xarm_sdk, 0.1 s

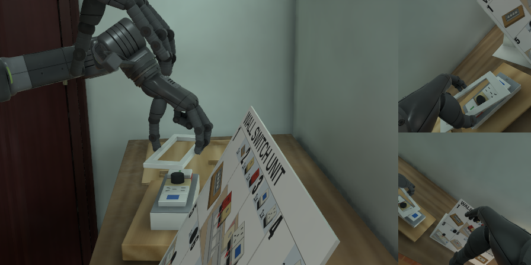R 435 -164 333, 0 0 -100, 100 0 0, 96, tips 15 -12 123, 21 106 124, 4 106 125, -13 107 122, -28 104 102. L 504 103 143, 1 -1 -100, -96 27 -1, 67, tips 15 -6 125, 23 -88 126, 6 -88 125, -10 -43 56, -22 -41 51. Base. Camera 508 -849 422, 4 97 -26, 100 -5 -3
right.set_servo_cartesian([434.9, -163.8, 332.9, -179.8, 0.1, 90.0])
right.set_gripper_position(850)
right.move_thumb(15.0, -12.0, 123.1)
right.move_index(21.1, 105.7, 124.2)
right.move_middle(4.0, 106.2, 125.3)
right.move_ring(-12.5, 106.7, 121.6)
right.move_little(-28.2, 104.4, 102.2)
left.set_servo_cartesian([503.9, 103.4, 143.2, -179.6, -0.3, -106.0])
left.set_gripper_position(593)
left.move_thumb(15.2, -5.9, 124.7)
left.move_index(23.4, -87.8, 125.5)
left.move_middle(6.0, -88.0, 125.1)
left.move_ring(-10.5, -42.5, 56.3)
left.move_little(-21.8, -41.5, 51.2)
base.move(0.0, 0.0, 0.0)

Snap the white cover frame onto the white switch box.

right.set_servo_cartesian([434.8, -164.4, 332.8, -179.9, 0.1, 90.0])
left.set_servo_cartesian([500.4, 70.6, 127.9, -179.5, -0.4, -98.5])
left.set_gripper_position(465)
left.move_thumb(15.8, -22.5, 124.1)
left.move_index(22.6, -79.2, 125.5)
left.move_middle(5.9, -78.7, 124.1)
left.move_ring(-10.2, -42.4, 56.3)
left.move_little(-21.1, -40.6, 52.0)
